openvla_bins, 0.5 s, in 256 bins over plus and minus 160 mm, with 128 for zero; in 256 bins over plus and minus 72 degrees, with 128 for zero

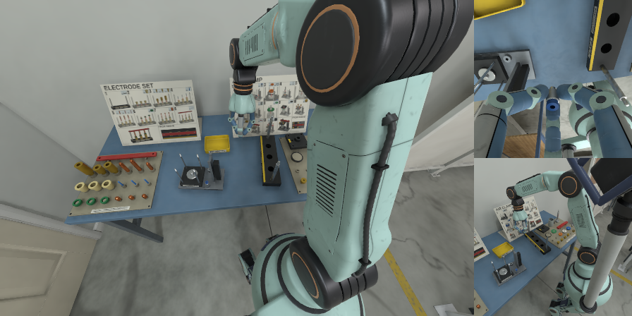R 15 -98 603, -3 76 65, 80 41 -44, 11, tips 0 -14 146, 12 6 146, -11 6 146. Base. Head -24 54. Camera 1520, 0 -58 -81

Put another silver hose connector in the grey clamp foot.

47 139 125 124 137 141 0 128 128 128 128 128 128 128 128 128 128 128 128 128 128
